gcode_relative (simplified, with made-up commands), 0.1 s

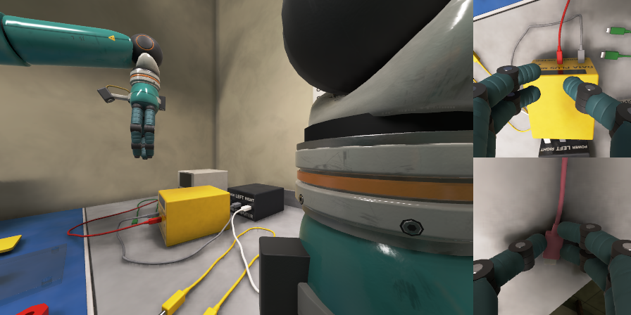R 257 46 16, 0 0 -100, -85 -52 0, 10, tips 0 -13 145, 12 13 146, -12 14 146. L 336 428 199, -5 -7 -100, 46 88 -9, 20, tips 0 19 145, 12 -18 146, -12 -18 146. Base. Head 36 0. Camera 171 53 186, 81 59 0, 59 -81 0

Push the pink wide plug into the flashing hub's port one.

T1 G91 G1 X0.2 Y0.2 Z1.9 A0.0 B0.0 C0.0 S0.0
T2 G91 G1 X0.0 Y0.0 Z0.0 A0.0 B0.0 C0.0 S19.9
